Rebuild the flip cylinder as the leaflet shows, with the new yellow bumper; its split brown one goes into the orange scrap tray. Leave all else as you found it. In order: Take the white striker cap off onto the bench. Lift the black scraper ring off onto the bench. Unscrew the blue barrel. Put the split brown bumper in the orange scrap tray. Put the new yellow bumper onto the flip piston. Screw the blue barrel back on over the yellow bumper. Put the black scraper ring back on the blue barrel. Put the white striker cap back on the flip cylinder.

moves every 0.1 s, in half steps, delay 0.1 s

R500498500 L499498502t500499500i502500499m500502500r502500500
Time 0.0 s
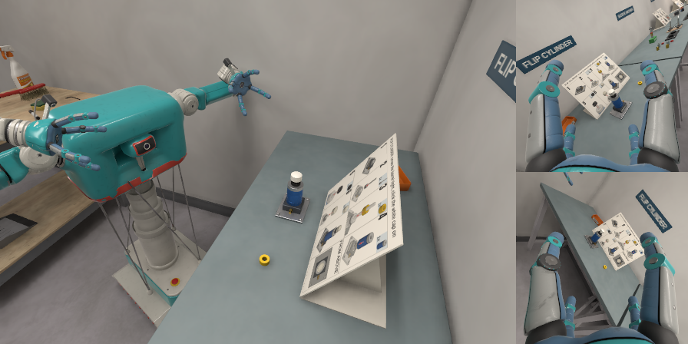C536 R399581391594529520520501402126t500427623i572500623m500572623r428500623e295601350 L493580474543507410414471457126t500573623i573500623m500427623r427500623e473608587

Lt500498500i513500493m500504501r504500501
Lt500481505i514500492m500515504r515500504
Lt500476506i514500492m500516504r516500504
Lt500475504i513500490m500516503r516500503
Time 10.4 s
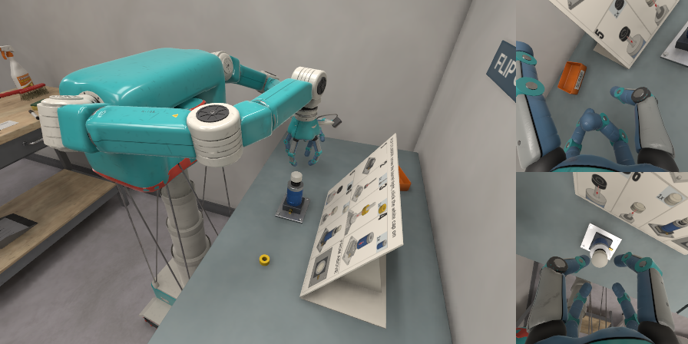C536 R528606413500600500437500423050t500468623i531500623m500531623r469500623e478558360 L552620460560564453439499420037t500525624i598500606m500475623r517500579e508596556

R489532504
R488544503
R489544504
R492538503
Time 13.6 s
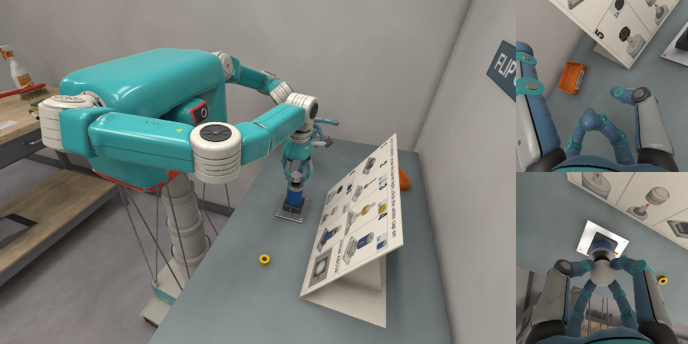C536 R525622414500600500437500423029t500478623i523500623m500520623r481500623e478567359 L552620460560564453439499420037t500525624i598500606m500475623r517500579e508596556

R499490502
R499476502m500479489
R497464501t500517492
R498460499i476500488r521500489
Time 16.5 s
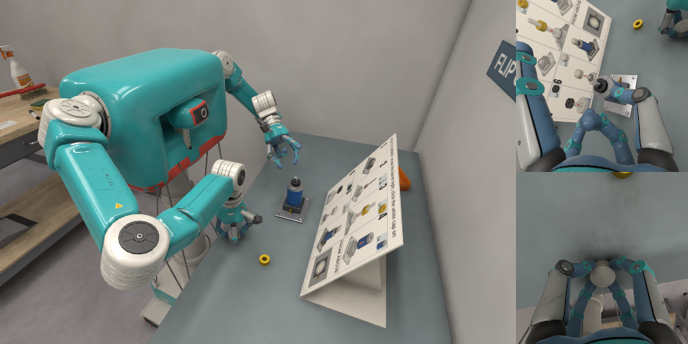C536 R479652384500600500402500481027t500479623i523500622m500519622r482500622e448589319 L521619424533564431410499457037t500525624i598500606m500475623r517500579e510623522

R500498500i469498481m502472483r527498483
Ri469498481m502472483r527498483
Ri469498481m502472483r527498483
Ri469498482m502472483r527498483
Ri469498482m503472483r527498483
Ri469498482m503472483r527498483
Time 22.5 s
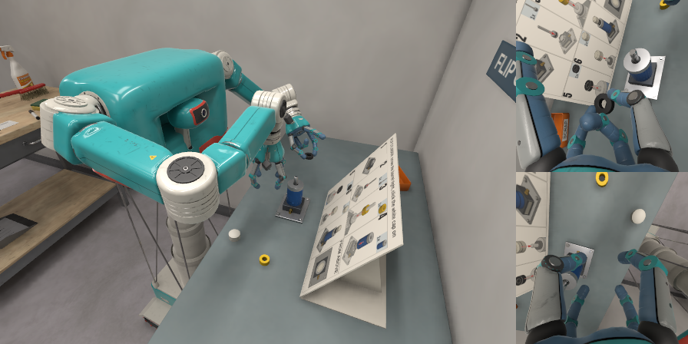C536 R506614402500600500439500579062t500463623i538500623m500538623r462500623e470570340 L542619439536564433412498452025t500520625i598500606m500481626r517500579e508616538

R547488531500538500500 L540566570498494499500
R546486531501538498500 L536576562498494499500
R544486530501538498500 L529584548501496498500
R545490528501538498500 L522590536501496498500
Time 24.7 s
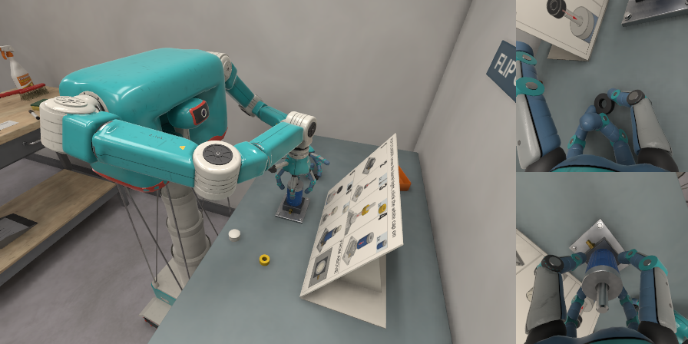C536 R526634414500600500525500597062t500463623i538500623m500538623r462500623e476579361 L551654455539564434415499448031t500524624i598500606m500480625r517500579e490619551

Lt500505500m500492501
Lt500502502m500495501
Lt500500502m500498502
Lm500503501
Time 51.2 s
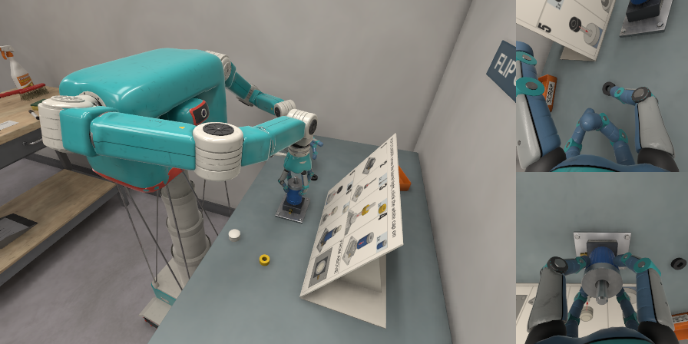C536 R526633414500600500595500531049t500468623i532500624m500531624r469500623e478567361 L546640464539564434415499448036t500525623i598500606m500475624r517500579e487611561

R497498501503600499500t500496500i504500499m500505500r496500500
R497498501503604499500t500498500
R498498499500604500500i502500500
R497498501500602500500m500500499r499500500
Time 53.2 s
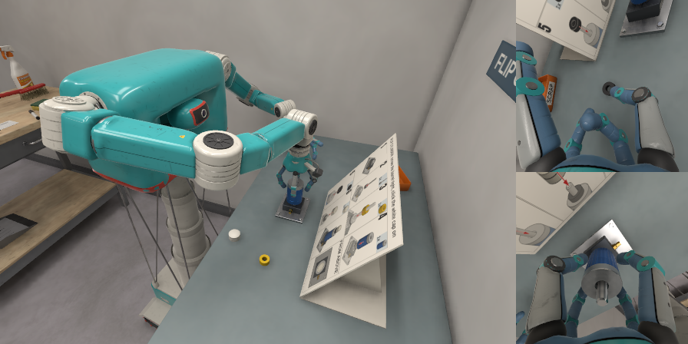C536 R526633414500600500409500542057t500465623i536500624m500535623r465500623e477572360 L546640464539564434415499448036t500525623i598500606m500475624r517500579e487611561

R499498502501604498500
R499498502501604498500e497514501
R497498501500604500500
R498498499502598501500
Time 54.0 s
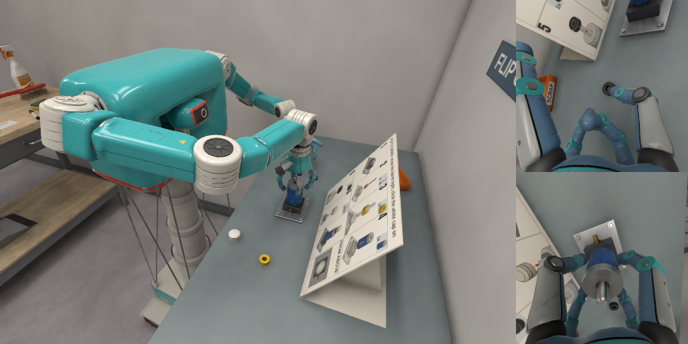C536 R526633414500600500492500600057t500465623i536500624m500535623r465500623e477575361 L546640464539564434415499448036t500525623i598500606m500475624r517500579e487611561

R497498501500498500500t500504500i495500500m500496500r504500500
Rt500505500i494500500r505500500
R498498499500498500500t500505500i494500500m500496500r505500500
R500498500500490500500t500505500i494500499m500496500r505500500
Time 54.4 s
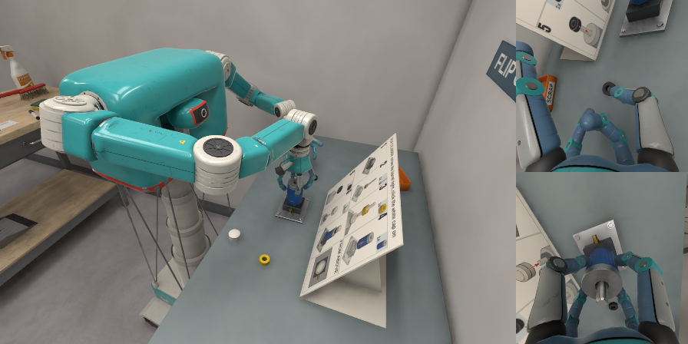C536 R526633414500600500491500600049t500470623i531500624m500532623r469500623e477575360 L546640464539564434415499448036t500525623i598500606m500475624r517500579e487611561

R500498500500454500500t500505500i494500500m500496500r505500500
R499496502498416499500t500502500i496500499m500497500r503500499
R497498501498400499500t500506497i489500496m500490497r510500496
R497498501500396500500t500511495i482500493m500483494r517500493
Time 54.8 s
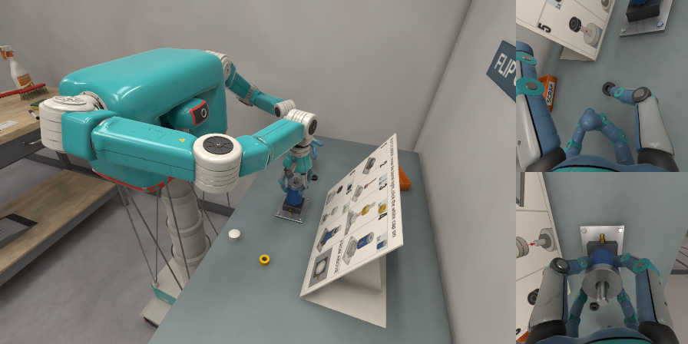C536 R526633414500600500443500582046t500471623i529500623m500530623r470500623e477574360 L546640464539564434415499448036t500525623i598500606m500475624r517500579e487611561

R499496502500396500500t500513495i481500492m500482493r520500493
R499496502500396500500r519500493
R497496501498396499500
R497496501498396499500m500483494
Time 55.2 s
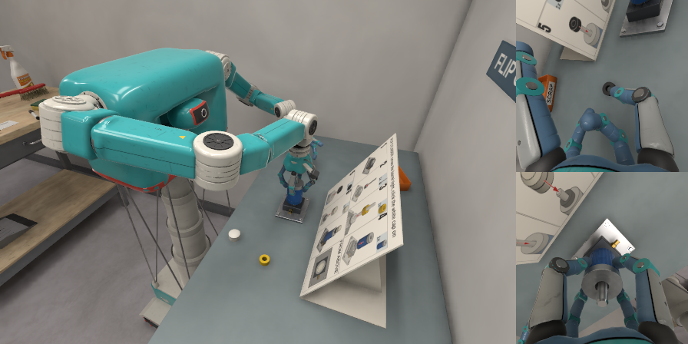C536 R526633414500600500402500518044t500472623i528500623m500529622r471500623e477572360 L546640464539564434415499448036t500525623i598500606m500475624r517500579e487611561

R497496501500396500500
R498494499500394500500
R498494499498396499500
R498496499498396499500
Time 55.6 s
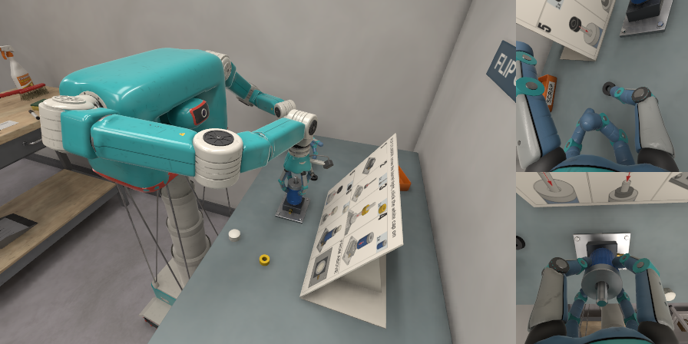C536 R526633415500600500418500443044t500472623i528500623m500529622r471500623e478570360 L546640464539564434415499448036t500525623i598500606m500475624r517500579e487611561

R498496499498396499500e500502500
R498494499497396501500
R498494499497396501500
R498496499500394500500
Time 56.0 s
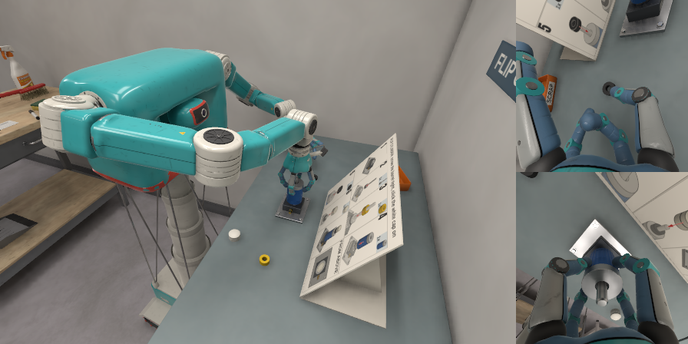C536 R526633415500600500481500402044t500472623i528500623m500529622r471500623e478570361 L546640464539564434415499448036t500525623i598500606m500475624r517500579e487610561

R498496499500396500500
R498494499498396499500
R498494499498396499500
R498496499500398500500
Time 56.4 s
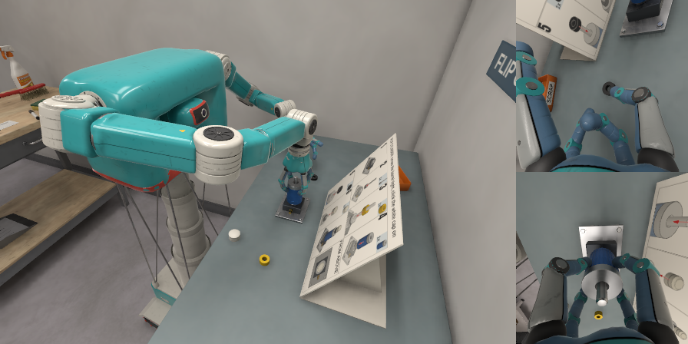C536 R526633415500600500556500417044t500472623i528500623m500529622r471500623e478569360 L546640464539564434415499448036t500525623i598500606m500475624r517500579e487610561

R500496500500396500500
R500496500498396499500
R500496500498396499500
R500496500498396499500
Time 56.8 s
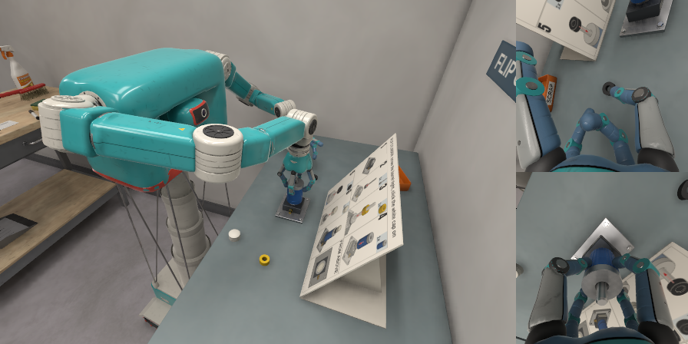C536 R526633415500600500598500481044t500472623i528500623m500529622r471500623e478568361 L546640464539564434415499448036t500525623i598500606m500475624r517500579e487610561

R500496500500396500500
R500494500500404500500
R500492500498440499500
R499490502498480499500
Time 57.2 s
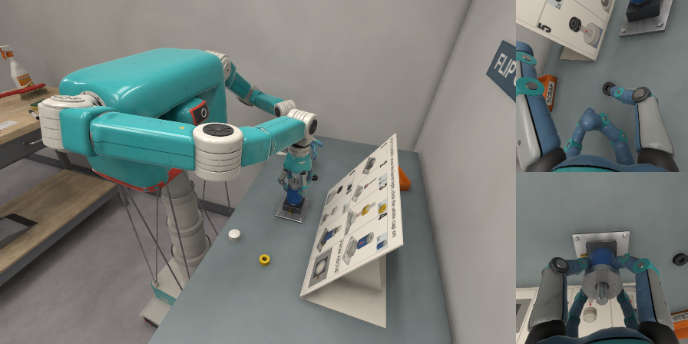C536 R526632414500600500590500544044t500472623i528500623m500529622r471500623e478567361 L546640464539564434415499448036t500525623i598500606m500475624r517500579e487610561

R499490502
hold
R498494499
hold
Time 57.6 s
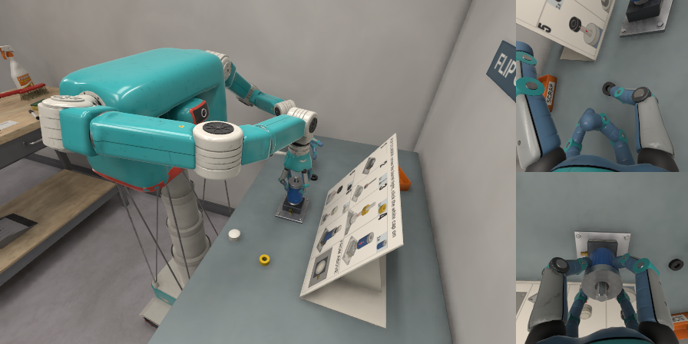C536 R526632414500600500589500545044t500472623i528500623m500529622r471500623e478566361 L546640464539564434415499448036t500525623i598500606m500475624r517500579e487610561

hold
R499496502
R499492502
R499480502
R497466501
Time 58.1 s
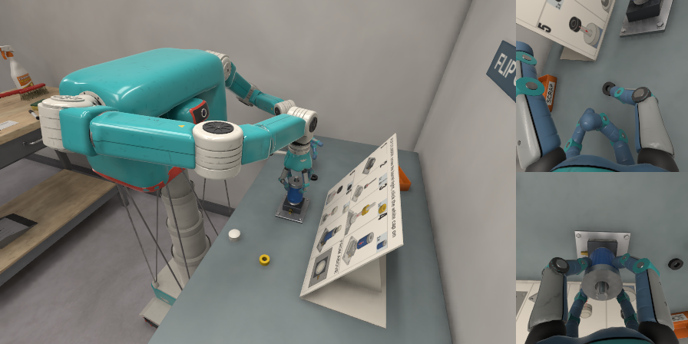C536 R526630414500600500589500545044t500472623i528500623m500529622r471500623e478566361 L546640464539564434415499448036t500525623i598500606m500475624r517500579e487610561

R497448501
R497432501
R497426501
R498426499 L497496497500502500500
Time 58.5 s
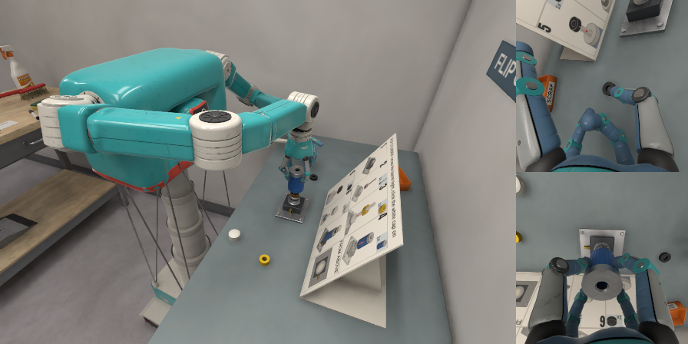C536 R526617414500600499589500545044t500472623i528500623m500529622r471500623e478558360 L546640464539564434415499448036t500525623i598500606m500475624r517500579e487610561

R497426501 L486490477502506501500
R495430496e496470494 L473484451502510501500
R481444472502504501500e489480465 L459478428502514501500
R466462444502508501500 L452476414504516502500
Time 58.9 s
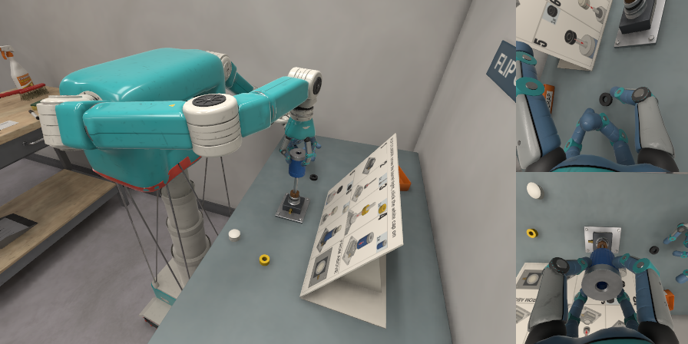C536 R524604412500600500590500544044t500472623i528500623m500529622r471500623e477552356 L541637454534565432411499454036t500525623i598500606m500475624r517500579e492614555

R455478422500512500500 L451474407504516502500
R449490412500516500500 L449472406504518502500
R446496409500516500500 L451474411504518502500
R444498408500516500500 L456476420504516502500e538522416
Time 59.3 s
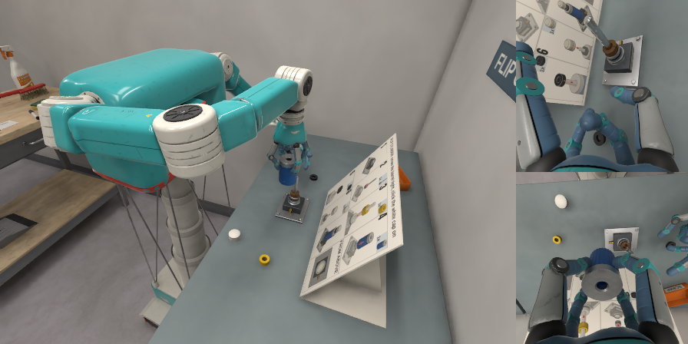C536 R514601394500600500594500534044t500472623i528500623m500529622r471500623e469551336 L530632434525567430406499466036t500525623i598500606m500475624r517500579e503620538

R444496408500516500500 L465480439502512501500
R446496409499516502500 L474486458502508501500
R446496409499514502500 L486492477
R445496411500514500500 L493494491499502502500
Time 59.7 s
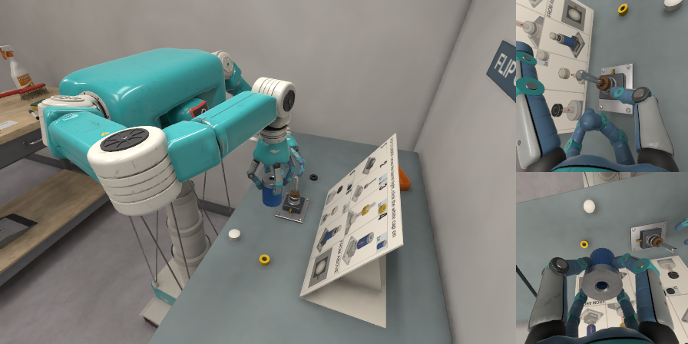C536 R503601373500600500597500523044t500472623i528500623m500529622r471500623e454551318 L525630424520569430404499472036t500525623i598500606m500475624r517500579e507623527

R445496411500516500500i482499493r518499493
R446496409499516502500
R446496409499516502500 L499498502
R446496409500514500500
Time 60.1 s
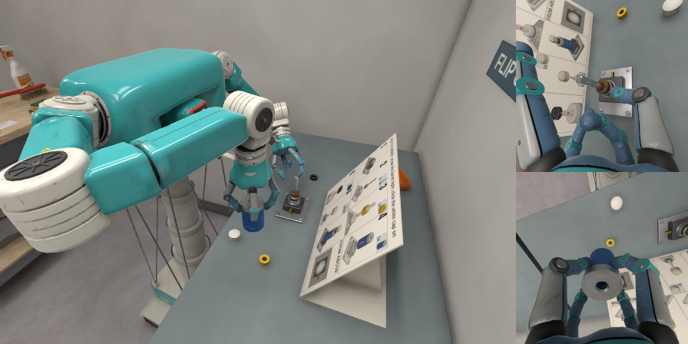C536 R491601353500600500599500511044t500472623i528500623m500529622r471500623e435551306 L524630423519568429404498472036t500525623i598500606m500475624r517500579e508623527

R444496408498514499500
R445496411498516499500
R448496414500516500500e410488481
R452496420499514502500e418482488
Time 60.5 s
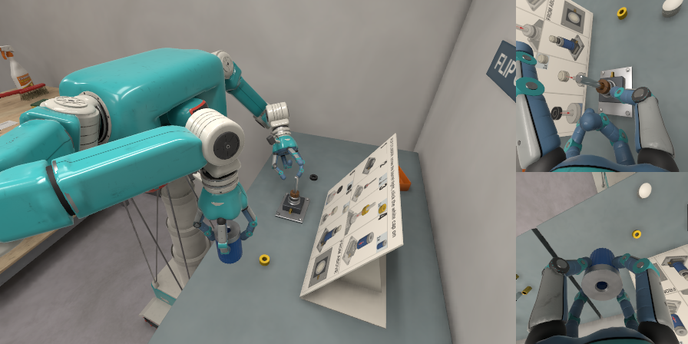C536 R480601333501600500600499499044t500472623i528500623m500529622r471500623e414549299 L524630423519568429404498472036t500525623i598500606m500475624r517500579e507623527

R462496438499510502500
R472496453500508500500i482499494r518499494
R485496474i482499494r518499494
Ri482499493r518499493
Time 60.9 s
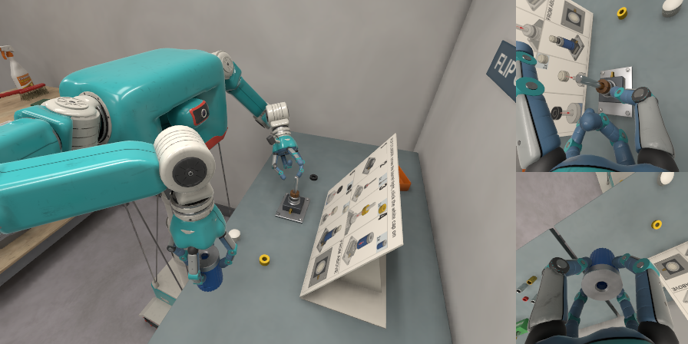C536 R474601322500600500600500493044t500472623i528500623m500529622r471500623e404547299 L524630423519568429404498472036t500525623i598500606m500475624r517500579e508623527

R498496499i482499493r518499493
Ri482499493r518499493
Ri482499493r518499493
Ri482499493r518499493
Ri482499493r518499493 L501500498
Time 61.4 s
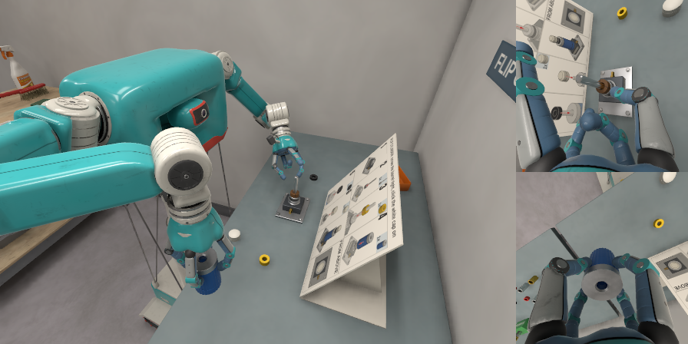C536 R473601322500600500600500493044t500472623i528500623m500529622r471500623e404547299 L524630423519568429404498472036t500525623i598500606m500475624r517500579e508623527

Ri482499493r518499493 L504512486
Ri482499493r518499493 L506526472
Ri482499493r518499493 L507530468
Ri482499493r518499493 L508524471
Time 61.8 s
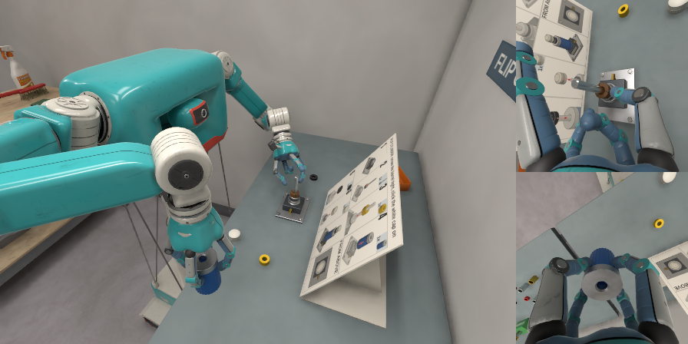C536 R474601322500600500600500493044t500472623i528500623m500529622r471500623e404547299 L526635419519568430404498472036t500525623i598500606m500475624r517500579e507625523

Ri482499493r518499493 L507520475
Ri482499493r518499493 L504518480
Ri482499493r518499493 L501510487
Ri482499493r518499493 L500502496
